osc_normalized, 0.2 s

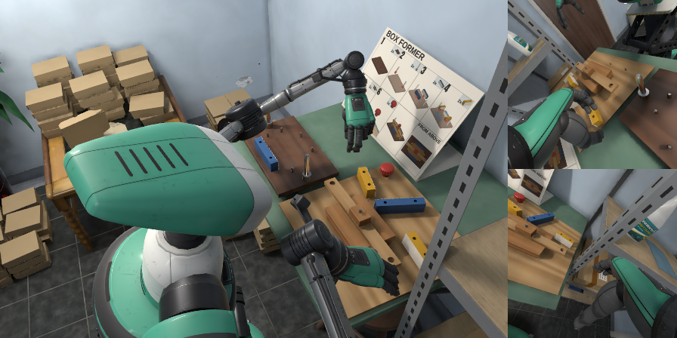R 381 -104 1006, 0 0 -100, 100 0 0, 96, tips 15 -12 123, 21 106 124, 4 106 125, -13 107 122, -28 104 102. L 552 363 925, -2 -1 -100, 12 99 -1, 41, tips 15 -19 124, 24 -75 125, 7 -75 125, -10 -41 66, -21 -39 60. Base. Camera 165 -477 1743, 9 70 -71, 98 -20 -8

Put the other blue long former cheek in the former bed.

[0.000, 0.000, 0.000, 0.000, 0.000, 0.000, -1.00, 0.000, 0.000, 0.000, 0.000, 0.000, 0.000, 0.000, 0.000, 0.000, 0.000, 0.000, 0.000, 0.000, 0.000, 0.000, 0.175, -0.283, -0.011, -0.007, -0.014, -0.090, 0.14, 0.000, 0.000, 0.000, 0.000, 0.000, 0.000, 0.000, 0.000, 0.000, 0.000, 0.000, 0.000, 0.000, 0.000, 0.000, 0.000, 0.000, 0.000]
